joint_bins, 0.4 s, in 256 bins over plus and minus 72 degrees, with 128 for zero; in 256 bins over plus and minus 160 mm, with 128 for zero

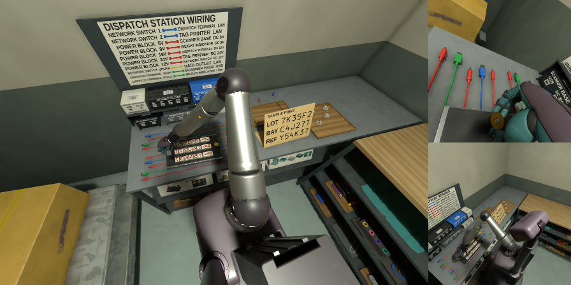R joints 8 53 36 105 144 -2 165, 503 250 41, 0 0 -100, 52 85 0, 22, tips 14 26 124, 23 64 125, 6 63 124, -10 43 56, -22 41 51. Torso joints 758. Base. Camera 11 131 772, 53 -18 -83, -32 -95 0

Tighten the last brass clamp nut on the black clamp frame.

149 145 157 119 119 99 101 86 126 117 130 128 135 129 128 135 129 128 128 128 128 128 128 128 128 128 128
